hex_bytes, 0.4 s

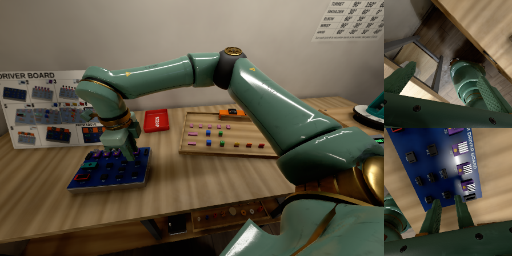R -189 321 260, -1 100 0, -4 0 100, 25. L -490 176 -38, 0 100 0, 79 0 61, 110. Base. Head -38 40. Camera 412, 0 64 77, 100 0 0

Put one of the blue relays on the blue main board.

2E59EF80E802807878C5B800800800800800800000800800800800800
